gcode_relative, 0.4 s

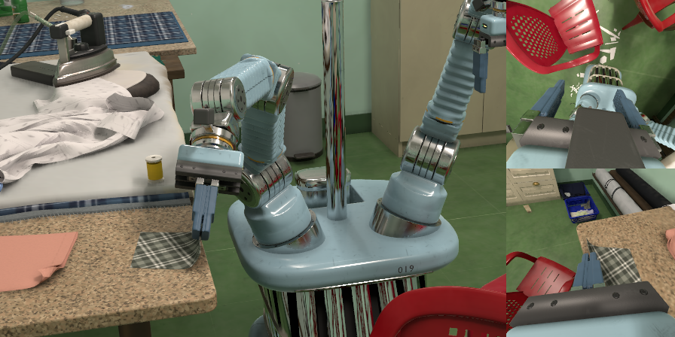R 735 -404 877, 76 -26 -60, -19 -96 18, 2. L 425 203 948, 0 0 -100, 0 -100 0, 94. Camera 1815 -500 1369, -92 15 -35, 18 98 -6

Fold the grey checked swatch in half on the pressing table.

T1 G91 G1 X-4.3 Y-22.3 Z4.7 A28.6 B-5.4 C-1.5 S0.3
T2 G91 G1 X0.0 Y-0.5 Z0.1
